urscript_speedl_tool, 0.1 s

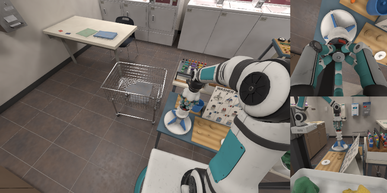R 280 644 442, 0 100 0, 60 0 -80, 33, tips 0 -25 146, 23 -8 146, 14 19 145, -14 19 146, -24 -8 146. Base. Camera 1644, 0 79 62, 100 0 0

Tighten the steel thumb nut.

speedl(in_tool([0.003, -0.001, -0.001, 0.01, 0.03, -1.89]), a=5)
rq_move(195)
set_thumb([0.000, 0.000, 0.000])
set_index([0.009, -0.005, 0.000])
set_middle([0.000, 0.000, 0.000])
set_ring([-0.006, 0.015, 0.000])
set_little([0.000, 0.000, 0.000])
set_base([0.000, 0.000, 0.00])
